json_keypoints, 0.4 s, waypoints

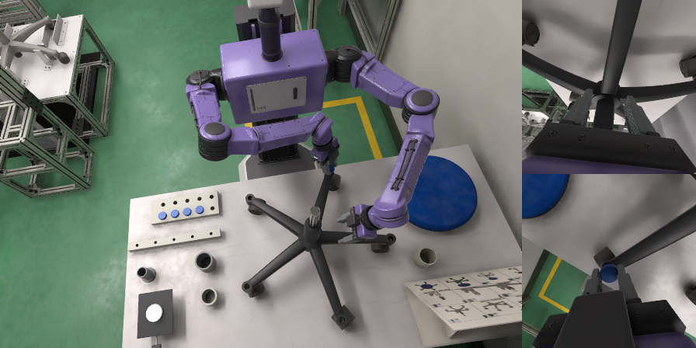R 337 151 151, 23 20 -95, 66 -75 0, 31. L 588 131 198, -8 -48 -87, 99 -16 0, 58. Base. Camera 862 -68 1211, -45 -3 -89, 13 99 -9
{"right": {"points": [308.9, 126.9, 265.1, 319.9, 170.1, 150.8, 353.6, 131.7, 151.0]}, "left": {"points": [597.5, 189.0, 302.4, 626.6, 125.3, 197.5, 549.6, 137.5, 197.7]}, "base": [0.0, 0.0, 0.000]}

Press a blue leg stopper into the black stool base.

{"right": {"points": [307.4, 128.7, 264.3, 328.6, 160.5, 150.2, 341.8, 145.5, 150.1]}, "left": {"points": [597.6, 188.2, 302.5, 626.7, 124.6, 197.5, 549.7, 136.7, 197.8]}, "base": [0.0, 0.1, 0.000]}
